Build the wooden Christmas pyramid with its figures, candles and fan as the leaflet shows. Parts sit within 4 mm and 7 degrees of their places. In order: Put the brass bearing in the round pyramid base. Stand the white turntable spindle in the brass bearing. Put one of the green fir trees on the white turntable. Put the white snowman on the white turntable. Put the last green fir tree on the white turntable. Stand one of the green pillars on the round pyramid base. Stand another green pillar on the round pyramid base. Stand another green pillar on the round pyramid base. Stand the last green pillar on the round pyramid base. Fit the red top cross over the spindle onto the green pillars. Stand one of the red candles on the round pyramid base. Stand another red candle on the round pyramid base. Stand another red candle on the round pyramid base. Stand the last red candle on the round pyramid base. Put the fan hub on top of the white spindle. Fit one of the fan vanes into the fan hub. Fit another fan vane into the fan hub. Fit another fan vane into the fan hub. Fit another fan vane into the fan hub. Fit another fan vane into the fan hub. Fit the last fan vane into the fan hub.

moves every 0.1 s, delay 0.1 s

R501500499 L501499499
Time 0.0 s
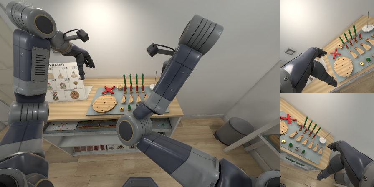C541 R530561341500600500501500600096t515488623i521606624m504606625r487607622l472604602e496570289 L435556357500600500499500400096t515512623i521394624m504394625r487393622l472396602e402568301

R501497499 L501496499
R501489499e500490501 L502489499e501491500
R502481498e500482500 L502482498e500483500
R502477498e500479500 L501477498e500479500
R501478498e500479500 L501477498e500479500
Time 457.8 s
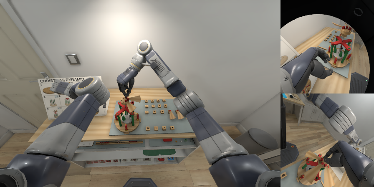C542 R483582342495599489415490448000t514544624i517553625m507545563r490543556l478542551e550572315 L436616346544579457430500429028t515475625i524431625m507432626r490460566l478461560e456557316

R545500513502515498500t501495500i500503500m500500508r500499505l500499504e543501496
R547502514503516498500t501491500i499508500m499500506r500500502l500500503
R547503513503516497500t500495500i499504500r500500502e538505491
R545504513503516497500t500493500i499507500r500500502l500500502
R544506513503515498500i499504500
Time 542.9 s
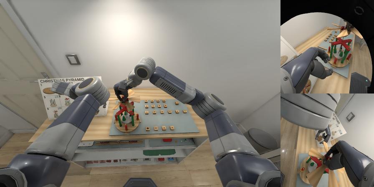C542 R475591339494600494415498552000t515537624i516557625m507545562r490543556l478542551e569573313 L437616346544579457430500429028t515475625i524431625m507432626r490460566l478461560e456557316

hold
R500499498
R500499498501500500500
R500499498502500499500
R501500498
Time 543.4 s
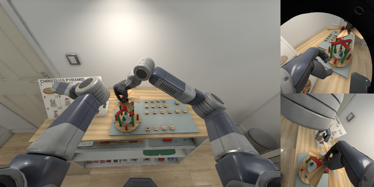C542 R474591339495600496415498552000t515537624i516557625m507545562r490543556l478542551e569573313 L437616346544579457430500429028t515475625i524431625m507432626r490460566l478461560e456557316

R501500497501500500500
hold
R500499499
hold
hold
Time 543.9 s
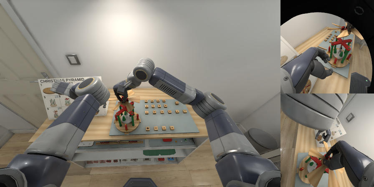C542 R474591339496600498415498552000t515537624i516557625m507545562r490543556l478542551e569573313 L437616346544579457430500429028t515475625i524431625m507432626r490460566l478461560e456557316

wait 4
R501500499
hold
R501500498
R501500498
R501500498t503511496i502490496
R500500498t501504499i501496499
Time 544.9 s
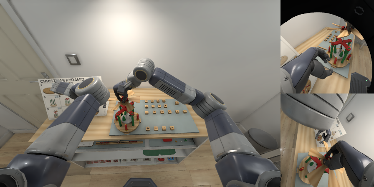C542 R474591339496600498415498552000t515537624i516557625m507545562r490543556l478542551e569573313 L437616346544579457430500429028t515475625i524431625m507432626r490460566l478461560e456557316

R500500497t500499500i500501500
R499500497t499498500i499502500
R499499497t499498500i499502500
R500499497t500498500
R500499497t500499500
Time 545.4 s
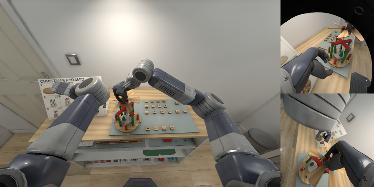C542 R474591338496600498415498552002t515535624i516560625m507545562r490543556l478542551e569573313 L437616346544579457430500429028t515475625i524431625m507432626r490460566l478461560e456557316

Rt500498500m500500502r500498502l500499501
Rt500498500i500501500m500499507r500498506l501498505
Ri500502500m500499505r500500505l500499503
Rt500498500m499499508r500500503l501498505
Rr500500502l500499504
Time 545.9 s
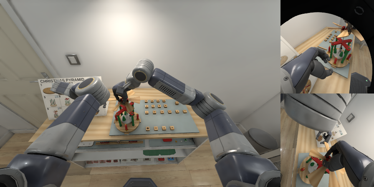C542 R474591338496600498415498552005t515532624i516562625m507543569r490541561l478540555e569573313 L437616346544579457430500429028t515475625i524431625m507432626r490460566l478461560e456557316

Rm500500505r500500502
Rm500500502r500500502l500500502
Rm500501502r500500502
Rr500500502l501500501
hold
Rr500499501
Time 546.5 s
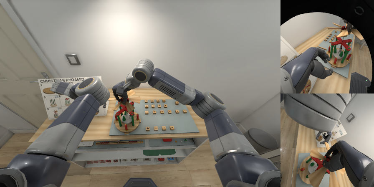C542 R474591338496600498415498552007t515531624i516562625m506544574r490541565l479539559e569573313 L437616346544579457430500429028t515475625i524431625m507432626r490460566l478461560e456557316

Rr500499501
R502498499
R502496499
R501495499
R500494499
R501494499e500494501
